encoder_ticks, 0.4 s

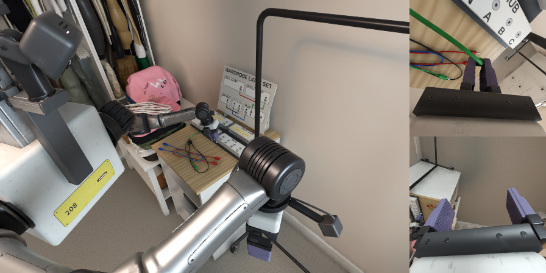R joints 97 4 -71 61 -94 110 -122, 603 12 496, 0 0 -100, 0 -100 0, 94. L joints -39 37 50 105 56 -81 64, 206 652 127, 27 5 -96, 96 -1 27, 12. Torso joints 530. Base. Camera 639 -239 937, -38 68 -63, 91 40 -12
3146,2091,1236,2741,983,3297,655,94,1608,2467,2619,3242,2688,1122,2772,12,530,0,0,2048

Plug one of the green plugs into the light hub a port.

3146,2091,1236,2741,983,3297,654,94,1593,2514,2587,3245,2584,1181,2704,0,530,0,0,2048
